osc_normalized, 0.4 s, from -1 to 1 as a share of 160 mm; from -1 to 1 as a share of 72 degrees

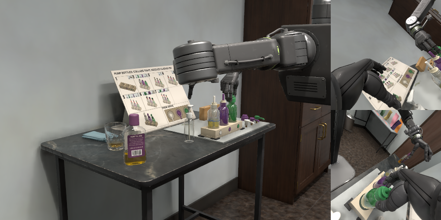R 441 -127 148, 0 -1 -100, -16 99 0, 43, tips 12 11 105, 20 67 106, 6 67 106, -8 34 55, -18 33 50. L 476 136 220, 47 -43 -77, -57 51 -64, 80, tips 13 7 104, 18 -86 105, 3 -85 106, -11 -86 103, -24 -86 87. Base. Camera -310 1153 397, 65 -73 -20, -75 -66 -1

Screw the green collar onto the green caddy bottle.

[0.001, -0.006, -0.005, -0.009, 0.003, -0.569, -0.08, 0.000, 0.000, 0.000, 0.000, 0.000, 0.000, 0.000, 0.000, 0.000, 0.000, 0.000, 0.000, 0.000, 0.000, 0.000, 0.000, 0.000, 0.000, 0.000, 0.000, 0.000, -0.98, 0.000, 0.000, 0.000, 0.000, 0.000, 0.000, 0.000, 0.000, 0.000, 0.000, 0.000, 0.000, 0.000, 0.000, 0.000, 0.000, 0.000, 0.000]
